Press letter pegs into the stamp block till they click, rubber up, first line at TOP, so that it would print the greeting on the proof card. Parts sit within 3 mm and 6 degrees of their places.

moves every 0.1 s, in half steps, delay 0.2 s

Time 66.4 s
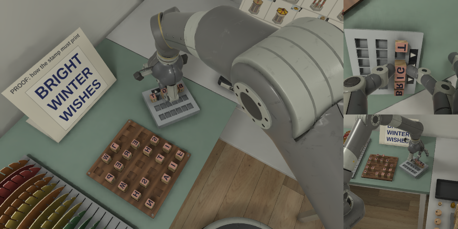C560 R501676376497600506457493590020t500477675i530594676m500520677r470594676e534553294

R501478503t500498500i500514493m500503500r500514492
Ri500517491r500520489
Rt500498500i500517490m500502500r500522487
Rt500503501i500520485m500497501r500520486
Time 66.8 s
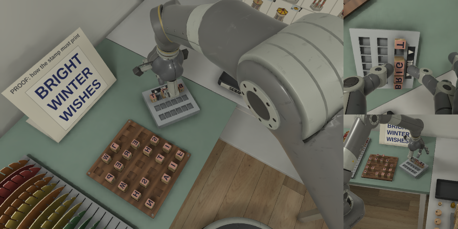C560 R501671376497600506457493590025t500475675i530600674m500523677r470600673e535551293

Rr500513490
hold
Rt500505500m500495500
Rt500506500i500502499m500495500
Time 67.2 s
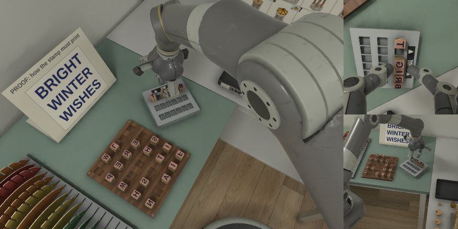C560 R501671376497600506457493590022t500476676i530622659m500521678r470623658e535551293

Rt500506500m500495500
Rt500505500m500495500
Rt500506500m500495500
Rt500506500m500495500
